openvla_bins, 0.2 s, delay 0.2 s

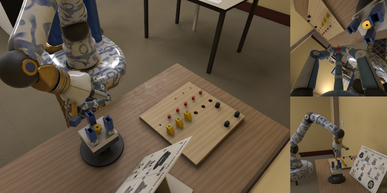R -122 1 639, 49 22 84, -82 -21 53, 7, tips 0 -13 146, 12 7 146, -6 4 144. Base. Camera 704, -2 -71 -71

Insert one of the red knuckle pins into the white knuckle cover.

104 143 129 175 143 151 0 128 128 128 128 128 128 128 128 128 128 128 128
